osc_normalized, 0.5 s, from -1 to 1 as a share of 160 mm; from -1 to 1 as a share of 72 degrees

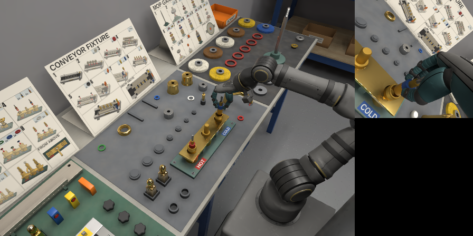R 369 -107 125, 2 1 -100, 100 9 2, 13, tips 13 26 104, 20 51 106, 5 52 105. Base. Camera 85 541 779, 41 -56 -72, -81 -59 -1

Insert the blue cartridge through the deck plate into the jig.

[0.000, -0.003, -0.072, 0.000, 0.000, 0.000, 0.99, 0.000, 0.000, 0.000, 0.000, 0.000, 0.000, 0.000, 0.000, 0.000, 0.000, 0.000, 0.000]
